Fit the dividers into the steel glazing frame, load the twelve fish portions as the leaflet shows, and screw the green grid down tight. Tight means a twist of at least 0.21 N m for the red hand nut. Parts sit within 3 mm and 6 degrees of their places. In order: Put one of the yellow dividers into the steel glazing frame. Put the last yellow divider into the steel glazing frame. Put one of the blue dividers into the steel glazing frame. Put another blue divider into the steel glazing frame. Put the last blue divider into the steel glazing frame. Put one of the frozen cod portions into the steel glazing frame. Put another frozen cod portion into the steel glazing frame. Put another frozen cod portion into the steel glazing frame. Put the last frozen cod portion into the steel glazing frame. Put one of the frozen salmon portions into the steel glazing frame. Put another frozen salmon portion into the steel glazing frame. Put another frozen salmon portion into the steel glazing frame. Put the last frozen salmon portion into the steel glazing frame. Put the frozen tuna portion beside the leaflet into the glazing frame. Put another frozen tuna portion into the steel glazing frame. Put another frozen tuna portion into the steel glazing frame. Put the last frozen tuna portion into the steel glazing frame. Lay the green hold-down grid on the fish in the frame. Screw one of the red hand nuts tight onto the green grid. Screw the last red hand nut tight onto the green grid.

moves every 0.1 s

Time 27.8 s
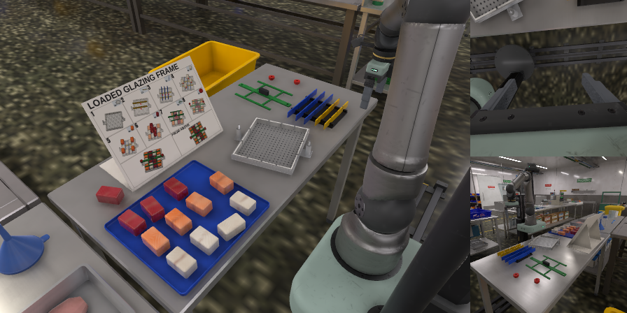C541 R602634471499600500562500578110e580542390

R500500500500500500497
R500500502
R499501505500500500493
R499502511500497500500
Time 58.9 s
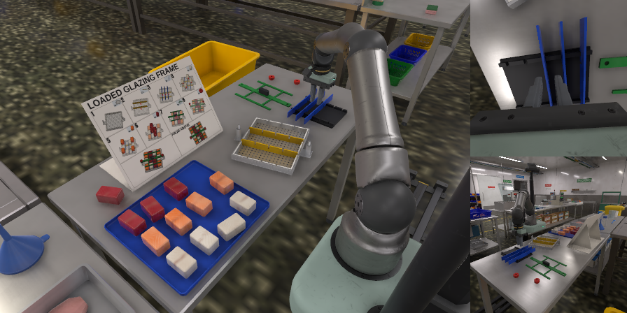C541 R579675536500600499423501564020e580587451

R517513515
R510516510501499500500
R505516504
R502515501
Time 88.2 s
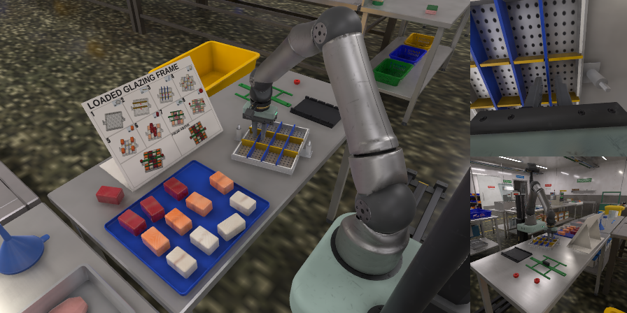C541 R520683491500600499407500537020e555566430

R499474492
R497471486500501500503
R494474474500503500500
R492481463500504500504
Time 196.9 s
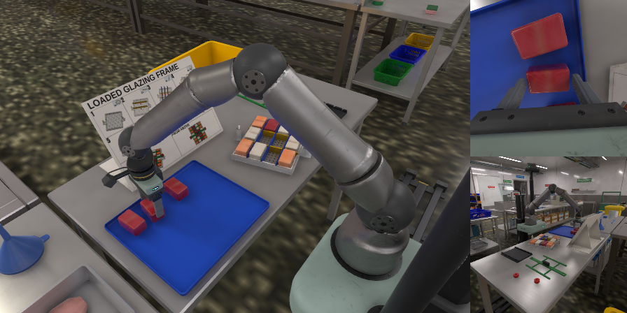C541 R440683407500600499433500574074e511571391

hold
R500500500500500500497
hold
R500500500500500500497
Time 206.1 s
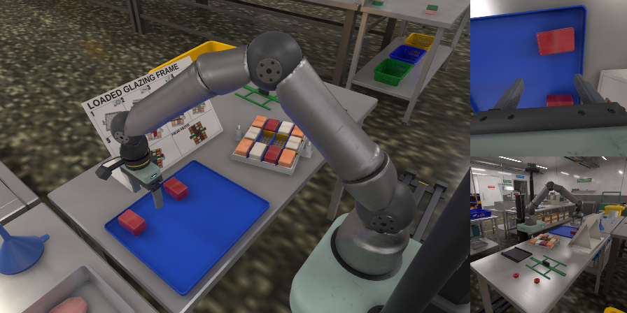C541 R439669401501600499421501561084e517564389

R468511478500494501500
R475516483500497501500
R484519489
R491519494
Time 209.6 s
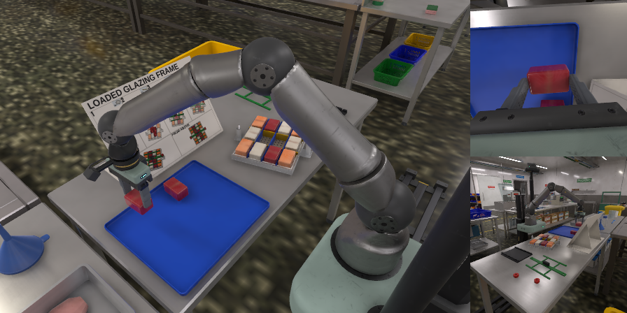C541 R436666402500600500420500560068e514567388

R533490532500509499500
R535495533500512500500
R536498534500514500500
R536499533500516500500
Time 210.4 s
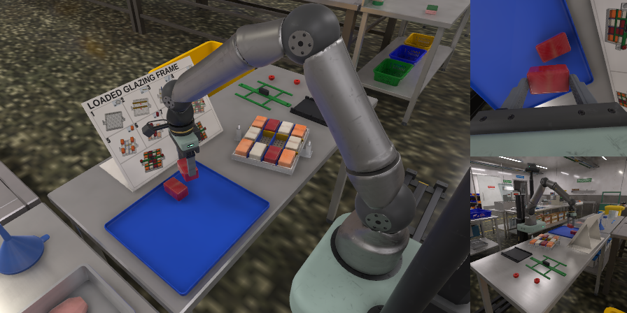C541 R466663430499600500455500589068e532555394

R535499533500517499500
R535500533500517500500
R535500533500517500500e511496504
R535500534500517500500
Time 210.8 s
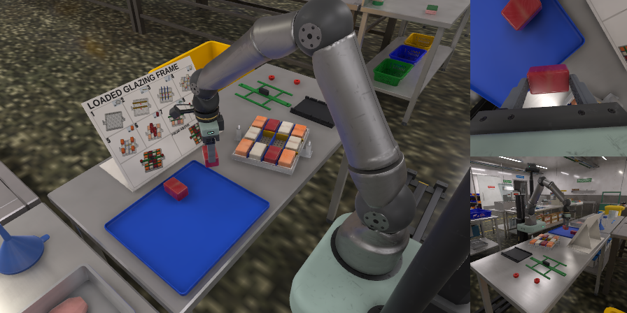C541 R482663445499600500480500598068e538553397

R534499534500517500500
R534499533500517500500
R534500532500517499500
R534501532500517499500
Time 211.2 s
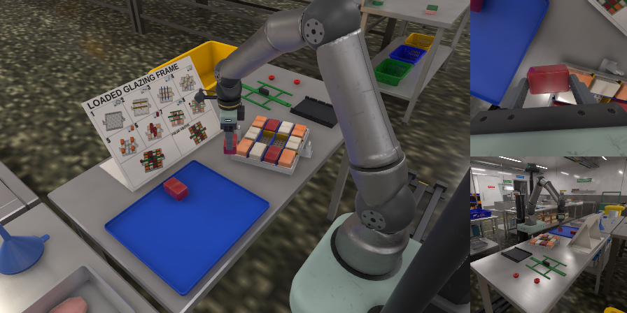C541 R497663460500600500506501600068e542553401

R533501534500517500500
R534501535500516500500
R535501534500515500500
R534501532501512500500
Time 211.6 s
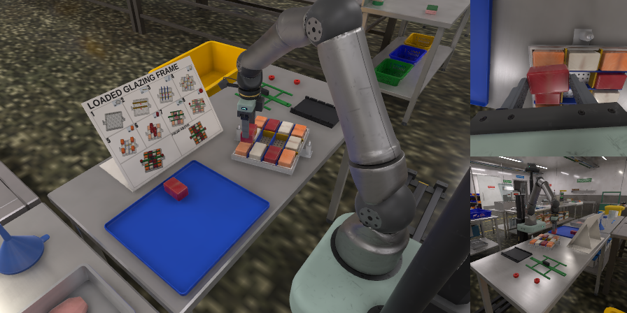C541 R512664475499600500530501595068e545554408

R532502529501509500500
R529507525500506500500
R524511523500503500500
R517514517
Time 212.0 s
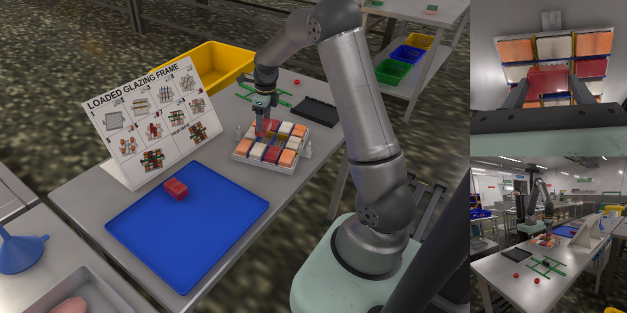C541 R524668486499600500537500593068e548557415

R511515510
R505512505
R501509502
R500507500
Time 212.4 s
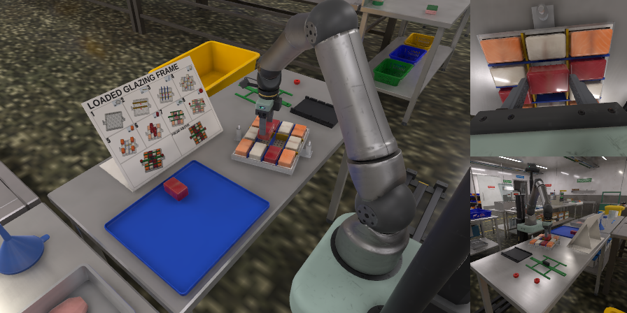C541 R526673488499600500537500593068e548560419

R500506499
R499504499
R499501500
hold
hold
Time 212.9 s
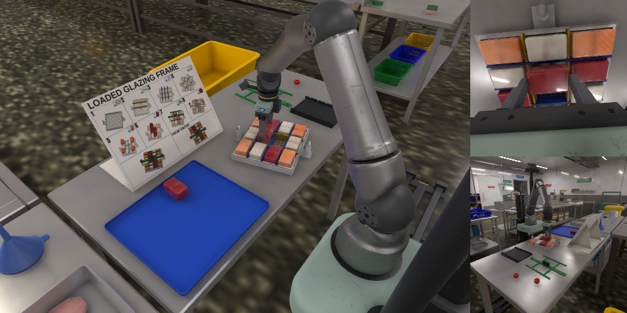C541 R525674488499600500537500593068e547561419

R500501500
R500503500
R500505500
R500507500
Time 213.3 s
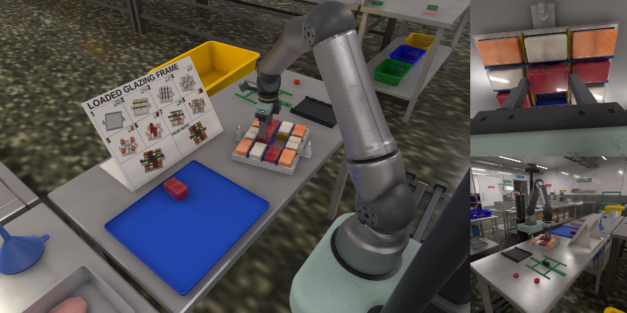C541 R525676488499600500537500593068e547561420

R500509500
R501509500
R501507500
R501505500
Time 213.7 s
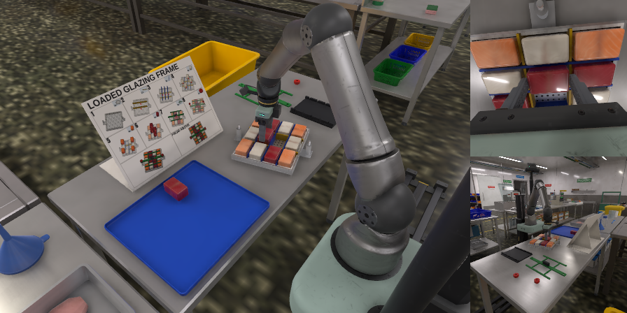C541 R526680488499600500537500593068e546563422

hold
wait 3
R499499500
hold
hold
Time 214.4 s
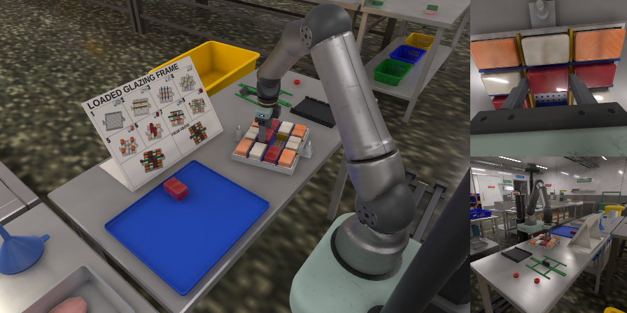C541 R525680488499600500537500593068e546563422

hold
R500500500500500500505
hold
hold
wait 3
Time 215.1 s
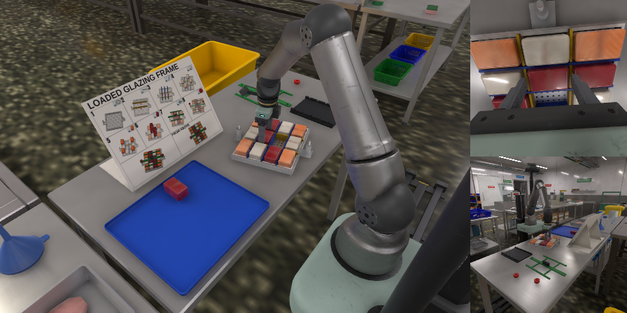C541 R525680488499600500537500593073e546563422

R500497499
R500494499
R501490499
R500488499
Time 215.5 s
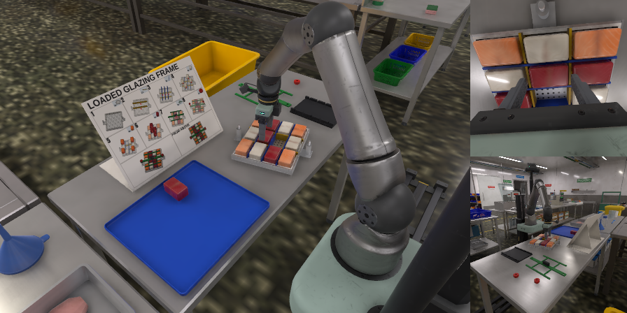C541 R526677487499600500537500593073e547562420

R495485496
R489483492
R479485483500497500500
R471489476500493500503
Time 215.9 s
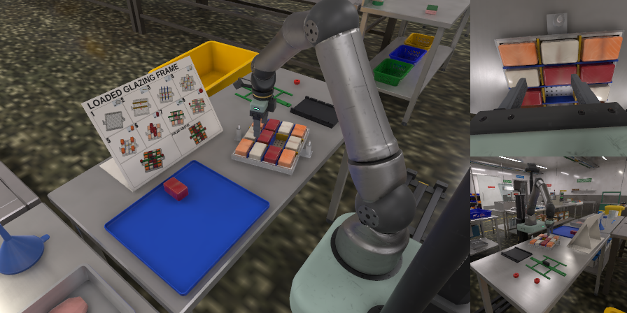C541 R519670482499600500534500594073e547558415

R468494473499489500500
R467498474499485500500
R469501476500483500500
R471501477500483500500e490499489
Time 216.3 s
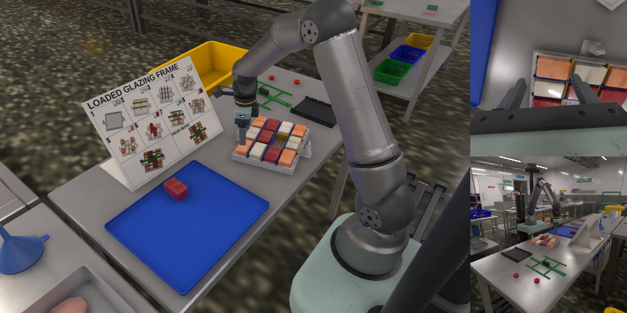C541 R505669471499600500511500599076e544556410

R473501476500483500500e490499490
R473501476500483500503
R474501477500483500500
R474501477500483500500
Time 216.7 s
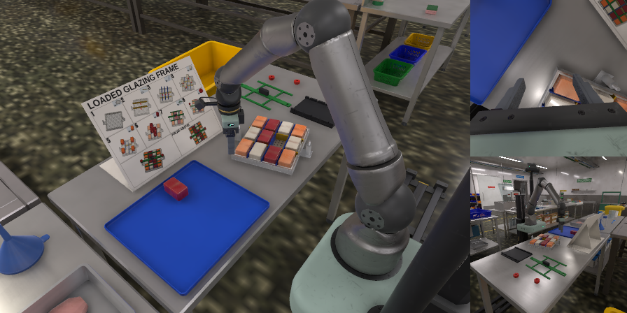C541 R493670460500600500485500599079e540556406

R474501476500483500500
R474501475500482500500
R473500475500482500500
R472500476500483500503
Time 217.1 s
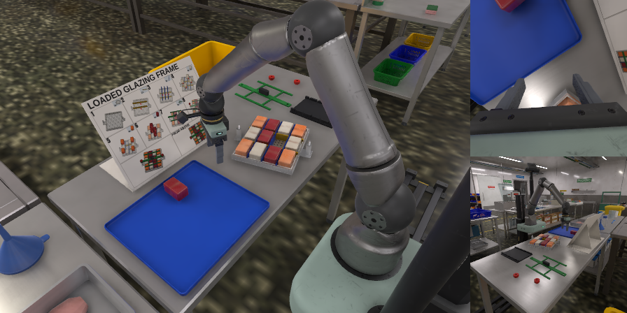C541 R482670449500600500459500591080e537556403

R471500476500483500500
R471499477500483500500
R471499477499483500500
R471500477499484501500
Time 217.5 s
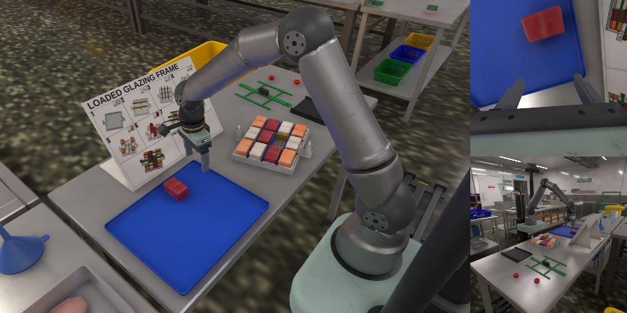C541 R470670440500600499439501579082e532558401

R469502475500485501500
R468504473500488500500
R472510477500492500500
R479516484
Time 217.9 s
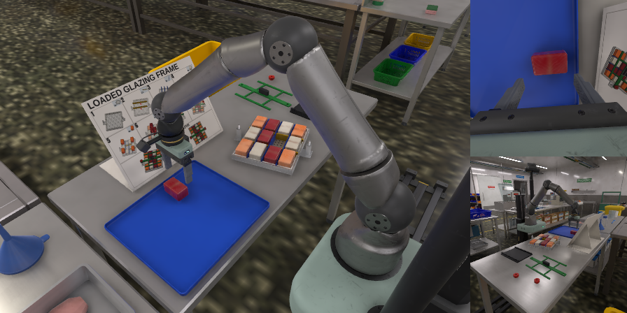C541 R456673428500600499425501566082e525562400

R488517491
R495516496
R499514500
R499511501
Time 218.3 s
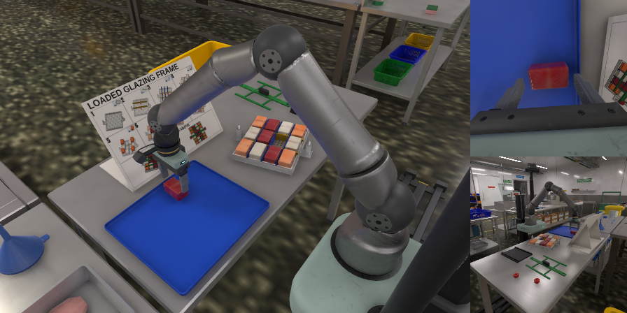C541 R454680427500600499425501566082e521566400

R499509501
R500507500
R501504500
hold
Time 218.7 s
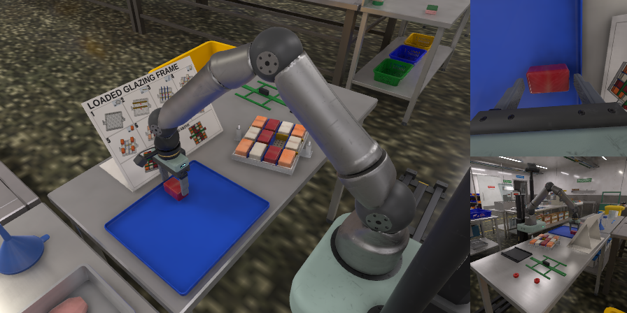C541 R454682427500600499425500566082e519567401

hold
hold
R500500500500499500497
hold
R500500500500500500497
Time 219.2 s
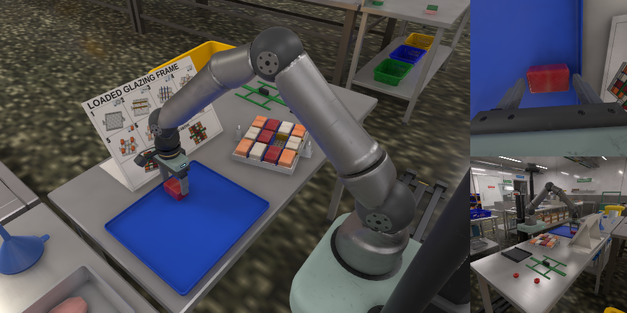C541 R454682427500600499425500566076e520567401

hold
R500500500500500500497
hold
R500500500500500500497
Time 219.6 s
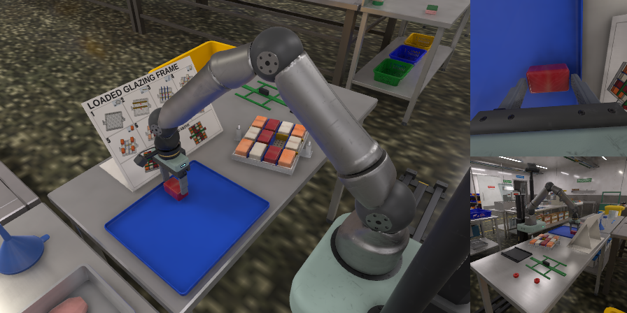C541 R454682427500600499425500566070e520567401

hold
R500500500500500500497
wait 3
R500500500500500500497
hold
hold
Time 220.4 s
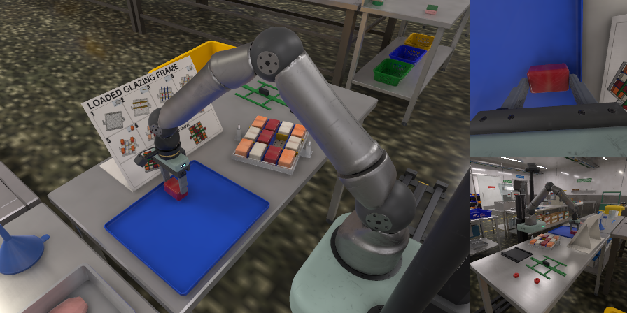C541 R454682427500600499425500566068e520567401

R500497500
R500493500
R500488500
R501484501
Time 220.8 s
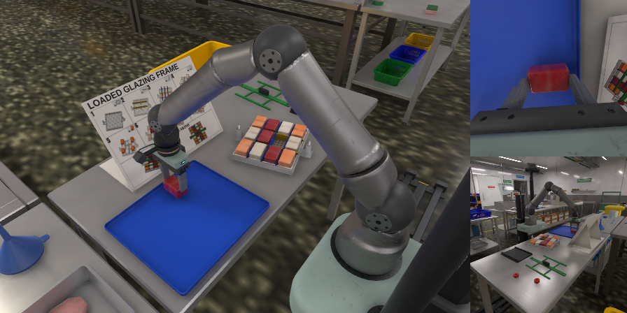C541 R454678427500600499425500566068e521566400

R503478503
R507474505
R517474511500502500500
R527477518500504500500
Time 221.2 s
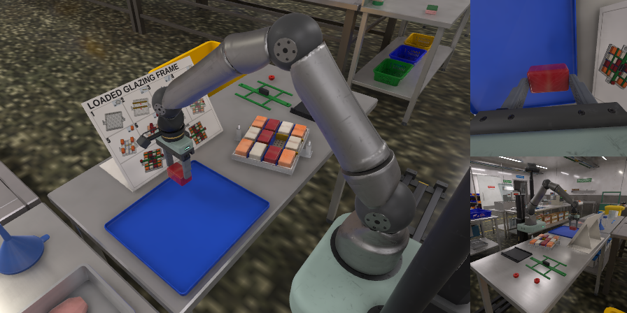C541 R460667431500600499426500567068e527560399

R534485524500509500500
R536493525500513500500
R535498523500516499500
R533500521500517499500
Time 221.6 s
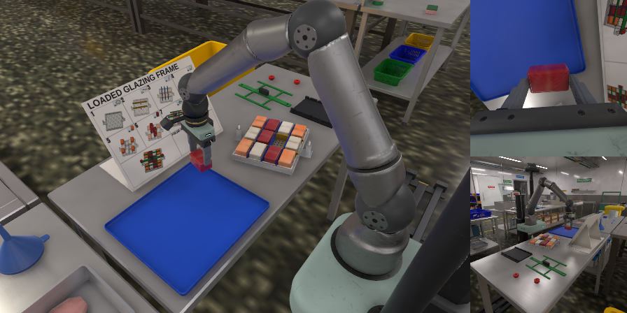C541 R475665441500600499442500581068e536555400

R532501521500517500500
R533501522500517500500
R532501522500518500500e509496500
R531501521500518500500
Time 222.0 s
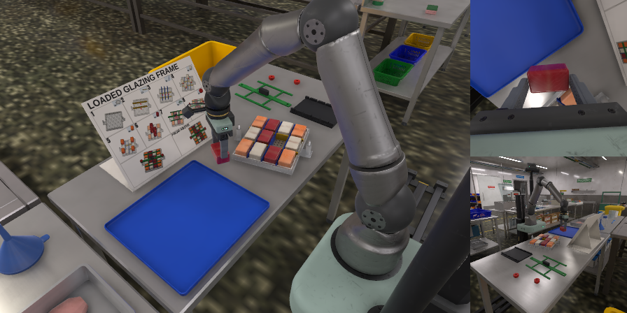C541 R489665451499600500466500594068e541553401

R531500520500517500500
R533500520500517499500
R533500520500518499500
R533499521500518500500
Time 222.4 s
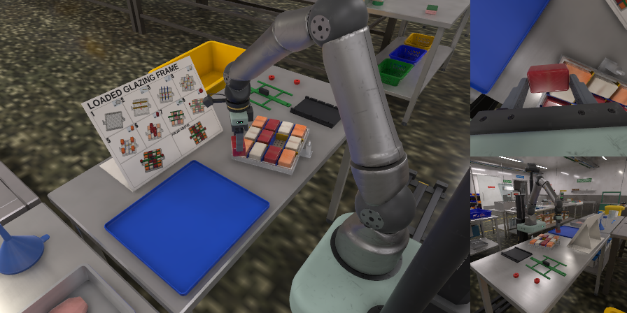C541 R503665460500600500492500600068e545552402

R532498521500517500500
R531498520500517500500
R532498520500517500500
R534499521500517500500
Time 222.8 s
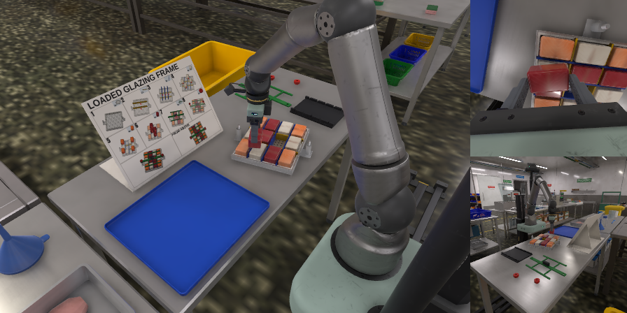C541 R518665469499600500519501598068e550551404

R534501522500516500500
R533502523500514500500
R532505523500509500500
R528508520500505499500
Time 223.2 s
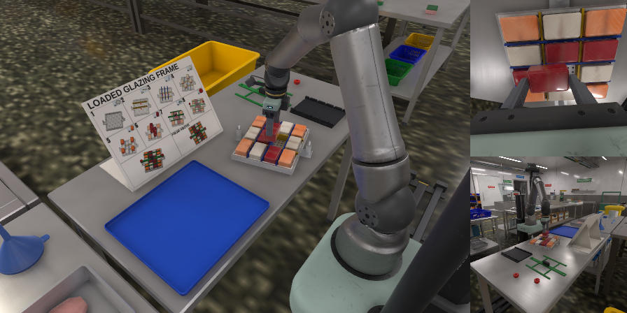C541 R532667479499600499536501593068e553553409

R521511515
R514512509
R508511505
R504509501
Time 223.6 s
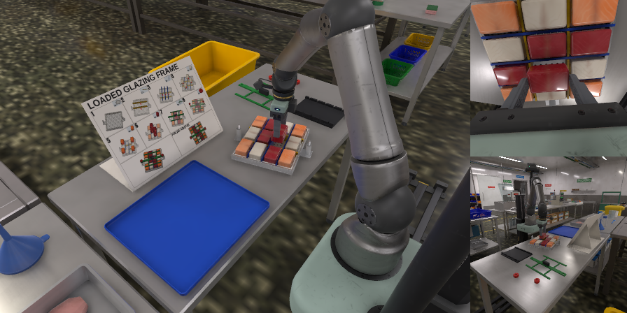C541 R537671483500600499537501593068e553555415

R502507500
R501505500
R501503500
hold
